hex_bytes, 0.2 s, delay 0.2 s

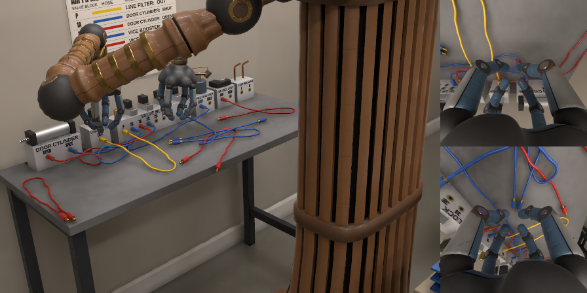R -185 659 1825, -13 99 -5, -40 -10 -91, 33, tips 0 -26 179, 27 0 179, 0 27 179, -27 0 179. L -402 618 1639, -3 100 3, -4 3 -100, 33, tips 0 26 179, 26 0 179, 0 -27 179, -27 0 179. Base. Camera 766, -2 40 92, 100 4 0

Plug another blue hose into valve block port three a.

83F7B986583C81D7FAD48800800800800800800800800800800800800800800800800800800D48800800800800800800800800800800800800800800800
